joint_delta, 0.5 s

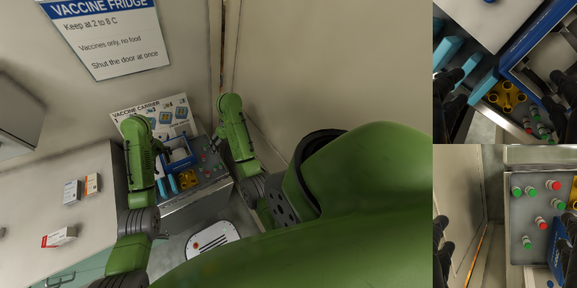R joints 8 -29 86 60 108 161 10, 444 -250 1055, 0 0 -100, 0 100 0, 126, tips 18 -74 147, 18 74 147, -18 74 147, -18 -74 147. L joints -16 2 50 68 105 165 -107, 510 69 1027, 1 -1 -100, 66 -75 1, 102, tips 18 61 149, 18 -56 150, -18 -56 150, -18 56 150. Torso joints 821. Base. Camera 97 -32 1656, 50 -25 -83, -44 -90 0

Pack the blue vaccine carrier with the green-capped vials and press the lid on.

R499509477515496503497500 L505310554618544451952520t500508498i500488497m500488497r500512497 T504 B500500500
